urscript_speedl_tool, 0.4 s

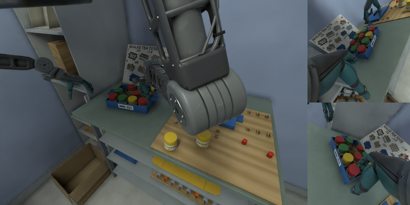R -62 414 622, 0 100 1, -35 -1 94, 68, tips 15 5 124, 24 88 126, 6 88 125, -10 40 66. L -438 418 679, 0 100 0, -86 0 -50, 96, tips 15 12 123, 21 -106 124, 4 -106 125, -13 -107 122. Base. Camera 532, -3 59 81, 100 5 0

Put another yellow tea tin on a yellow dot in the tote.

speedl(in_tool([-0.120, -0.181, 0.000, 0.01, 0.00, 0.23]), a=5) # right
rq_move(64) # right
set_thumb([0.000, -0.004, 0.000]) # right
set_index([0.000, 0.006, 0.000]) # right
set_middle([0.000, 0.002, 0.000]) # right
set_ring([0.000, 0.000, 0.000]) # right
speedl(in_tool([0.000, 0.000, 0.000, 0.00, 0.00, 0.00]), a=5) # left
rq_move(0) # left
set_thumb([0.000, 0.000, 0.000]) # left
set_index([0.000, 0.000, 0.000]) # left
set_middle([0.000, 0.000, 0.000]) # left
set_ring([0.000, 0.000, 0.000]) # left
set_base([0.000, 0.000, 0.000])
